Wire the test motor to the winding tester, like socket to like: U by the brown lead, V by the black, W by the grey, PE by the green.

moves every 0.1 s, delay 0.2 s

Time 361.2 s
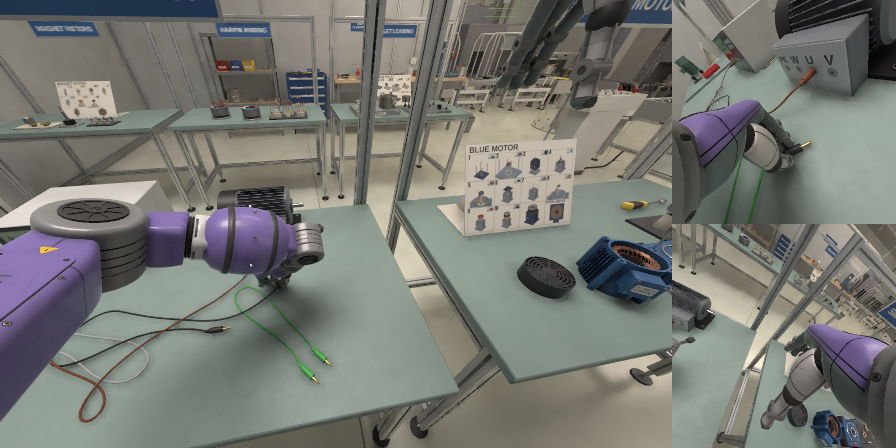C539 R555509319500600500505500600096t515488623i521606624m504606625r487607622e597473234 L461627344501600505597500475009t515468625i524443626m506445625r490460566e427549300

L501501500t501483495i498509497m500502498r500500497
L500501500i498509497m500505498
Lt502486496r500500497
Lr500500497
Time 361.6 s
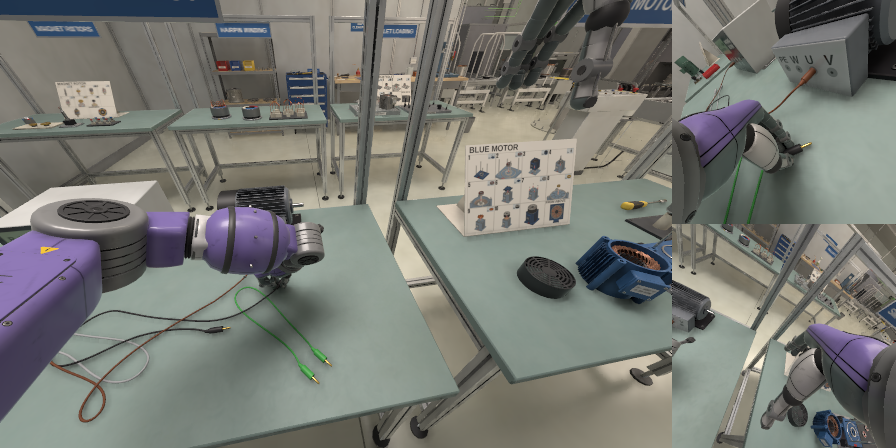C539 R555509319500600500505500600096t515488623i521606624m504606625r487607622e597473234 L462627344501600505597500475006t514465624i524444626m506444625r490459564e427549300

hold
Lr500500497
hold
L500496501
L500486502500499500500t503486496r500499498
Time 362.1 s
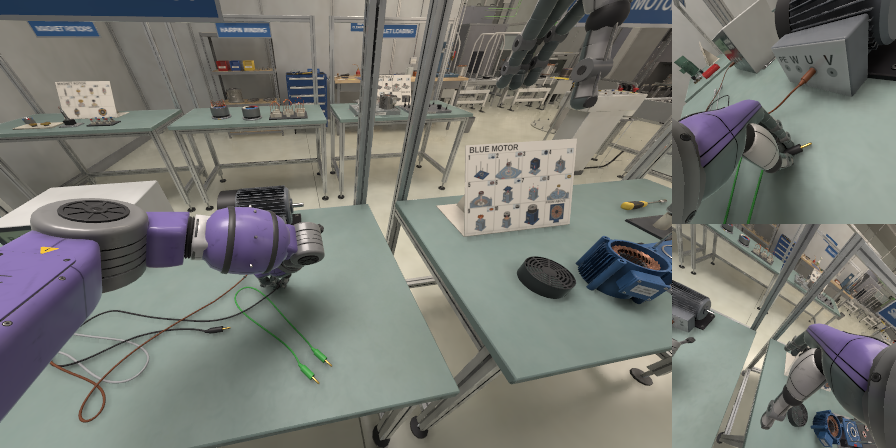C539 R555509319500600500505500600096t515488623i521606624m504606625r487607622e597473234 L462627344501600505597500475006t514465624i524444626m507444625r490459560e427549300

L501475503500494500500
L501469504500485500500
L501467505500478500500r500499499
L501466507500475500500e514485506
